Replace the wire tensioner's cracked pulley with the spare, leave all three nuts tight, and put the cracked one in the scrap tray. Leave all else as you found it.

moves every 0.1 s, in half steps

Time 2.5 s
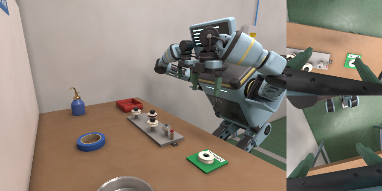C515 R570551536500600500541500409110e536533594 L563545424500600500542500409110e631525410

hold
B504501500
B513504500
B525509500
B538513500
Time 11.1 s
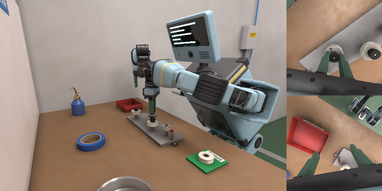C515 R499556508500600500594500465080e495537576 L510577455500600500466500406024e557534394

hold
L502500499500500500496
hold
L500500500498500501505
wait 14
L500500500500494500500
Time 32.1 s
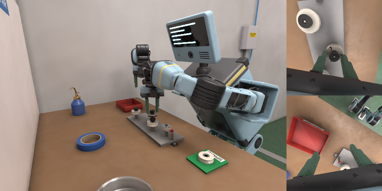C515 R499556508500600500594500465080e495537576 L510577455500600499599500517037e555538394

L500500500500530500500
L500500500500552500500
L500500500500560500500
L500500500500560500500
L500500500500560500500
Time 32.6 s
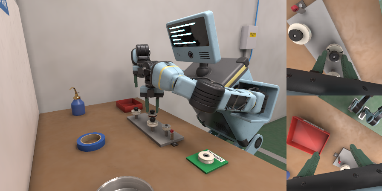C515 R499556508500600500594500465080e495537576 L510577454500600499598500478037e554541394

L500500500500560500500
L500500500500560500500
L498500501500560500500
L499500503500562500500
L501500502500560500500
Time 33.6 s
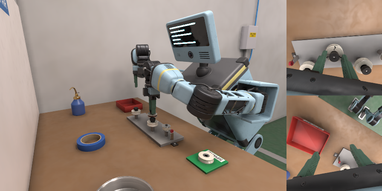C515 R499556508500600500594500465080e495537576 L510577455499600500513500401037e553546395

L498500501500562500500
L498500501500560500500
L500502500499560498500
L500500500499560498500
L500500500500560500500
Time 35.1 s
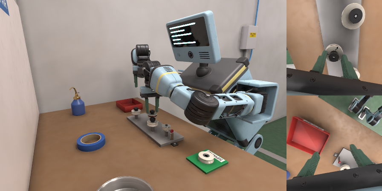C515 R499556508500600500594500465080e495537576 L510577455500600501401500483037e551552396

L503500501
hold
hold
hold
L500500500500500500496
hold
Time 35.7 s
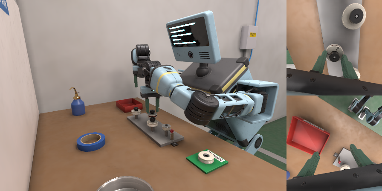C515 R499556508500600500594500465080e495537576 L510577455500600501401500483037e551552396

L500500500500500500496
hold
L500500500500500500496
hold
L500500500500500500496
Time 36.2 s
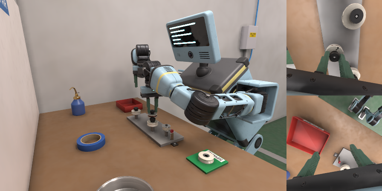C515 R499556508500600500594500465080e495537576 L510577455500600501401500483026e551552396

hold
L500500500500500500496
hold
L500500500500500500496
L500500500500500500505
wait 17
L500500500500490500500
L500500500500460500500
L500500500500434500500
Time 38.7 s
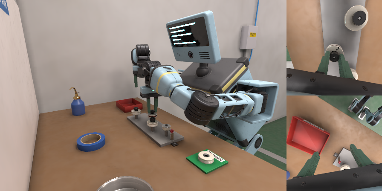C515 R499556508500600500594500465080e495537576 L510577455500600501405500469023e551552396

L500500500500424500500
L500500500500422500500
L500500500500422500500
L500500500500422500500
L500500500500422500500
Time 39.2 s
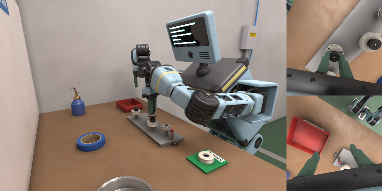C515 R499556508500600500594500465080e495537576 L510577455499600500450500413023e551551396

L500500500500422500500
L500500500500424500500
L500500500500422500500
L500500500500422500500
L500500500500422500500
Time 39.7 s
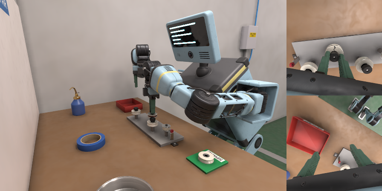C515 R499556508500600500594500465080e495537576 L510577455499600500522500403023e551550396

L500500500500422500500
L500500500500422500500
L500500500500422500500
L500500500500422500500
L500500500500422500500
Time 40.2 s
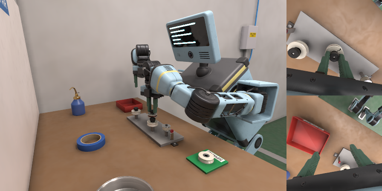C515 R499556508500600500594500465080e495537576 L510577455500600499583500444023e551550396

L500500500500422500500
L500500500500422500500
L500500500500422500500
L500500500500430500500
L500500500500462500500
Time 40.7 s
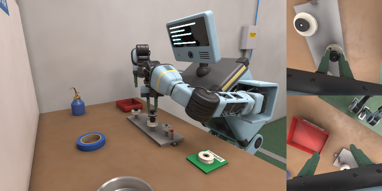C515 R499556508500600500594500465080e495537576 L510577455500600499600500507023e551549396

hold
hold
L500500500500500500500
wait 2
L500498500e503488498
hold
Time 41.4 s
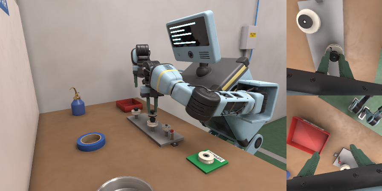C515 R499556508500600500594500465080e495537576 L510577455500600499599500517023e552548396

L500500500
hold
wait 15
L500500500500500500515
L500500500500500500514
hold
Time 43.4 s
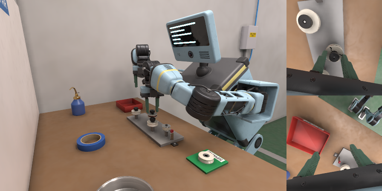C515 R499556508500600500594500465080e495537576 L510577455500600499599500517037e552547396

hold
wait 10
L500500500500512500500
L500500500500536500500
L500500500500554500500
L500500500500560500500
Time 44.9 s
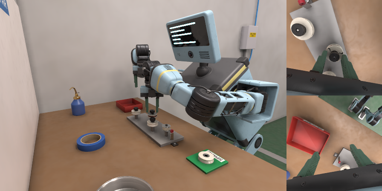C515 R499556508500600500594500465080e495537576 L510577455500600499599500487037e552548396

L500500500500560500500
L500500500500560500500
L500500500500560500500
L500500500500560500500
L500500500500560500500
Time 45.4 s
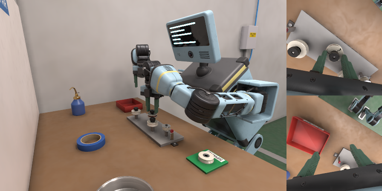C515 R499556508500600500594500465080e495537576 L510577455499600499576500435037e551550396

L500500500500560500500
L500500500500562500500
L500500500500562500500
L500500500500560500500
L499500503500560500500
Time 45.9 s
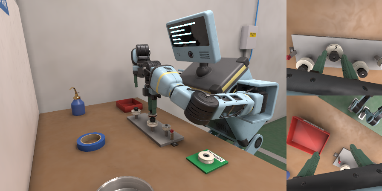C515 R499556508500600500594500465080e495537576 L510577455499600500528500404037e551552396

L499500503500560500500
L500500500498560501500
L501500497498560501500
L500500500500560500500
L500500500499560498500
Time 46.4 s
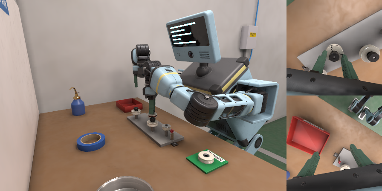C515 R499556508500600500594500465080e495537576 L510577455499600500471500404037e551553397

L500500500499560498500
L500500500500562500500
L500500500500560500500
L500500500500560500500
L500500500500560500500
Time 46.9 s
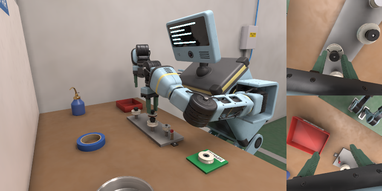C515 R499556508500600500594500465080e495537576 L510577455499600500422500437037e550554397

L500502500500560500500
L500500500500560500500
L500500500500560500500
L500500500500548500500
L500500500500524500500
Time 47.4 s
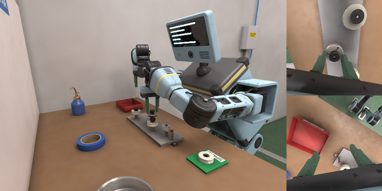C515 R499556508500600500594500465080e495537576 L510577455500600501402500482037e550555398

L500500500500506500500
hold
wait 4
L499500498500500500496
hold
L500500500500500500496
